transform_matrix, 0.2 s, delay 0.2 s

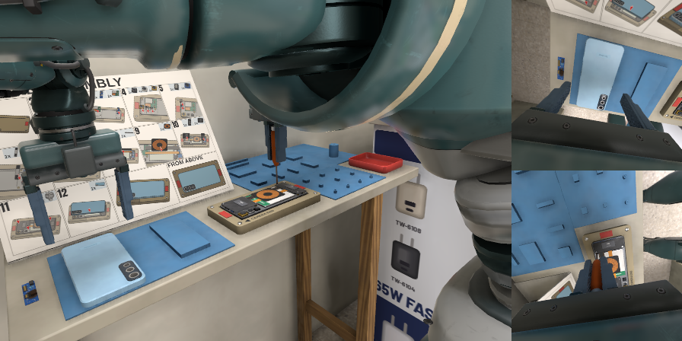R 388 -24 87, 0 0 -100, -100 -1 0, 15. L 362 341 74, 0 0 -100, 1 -100 0, 92. Base. Camera -116 395 271, 77 -56 -31, -60 -80 -6
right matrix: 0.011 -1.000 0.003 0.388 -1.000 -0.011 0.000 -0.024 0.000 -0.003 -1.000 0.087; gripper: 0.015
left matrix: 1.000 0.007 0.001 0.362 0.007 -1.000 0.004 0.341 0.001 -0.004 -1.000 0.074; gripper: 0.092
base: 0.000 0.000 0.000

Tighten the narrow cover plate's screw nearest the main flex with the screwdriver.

right matrix: 0.011 -1.000 0.003 0.388 -1.000 -0.011 0.000 -0.024 0.000 -0.003 -1.000 0.083; gripper: 0.000
